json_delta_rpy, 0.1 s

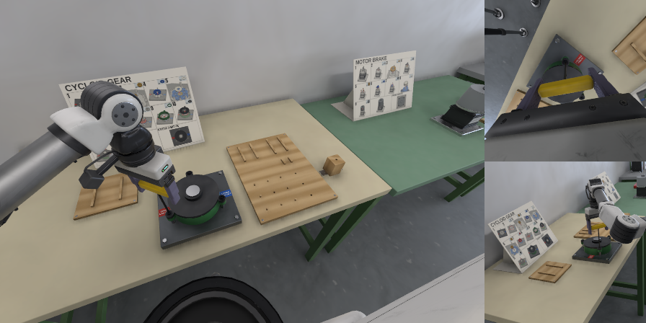R 567 68 155, 0 0 -100, 66 75 0, 84. Base. Camera 246 -27 535, 66 -24 -72, -34 -94 0

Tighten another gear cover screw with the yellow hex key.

{"arm": {"position": {"x": 0.0, "y": 0.0, "z": 3.0}, "rotation": {"roll": 0.0, "pitch": 0.0, "yaw": 4.5}, "grip": 0.67}}
